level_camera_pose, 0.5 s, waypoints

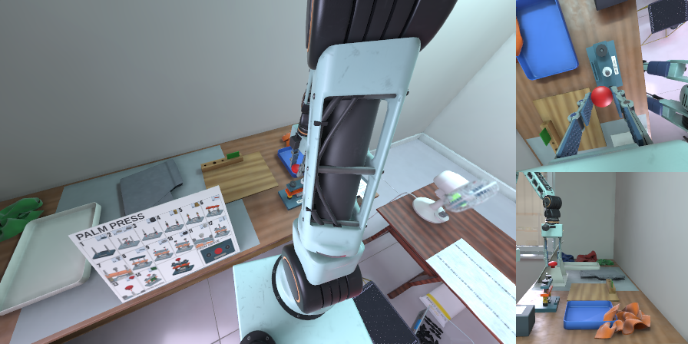R 158 529 453, -1 100 0, 40 0 -92, 42. Base. Camera 736, 0 78 63, 100 0 0
R539632363499600500540500408042 B500500500

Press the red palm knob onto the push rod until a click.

R550635361500600500539500408032
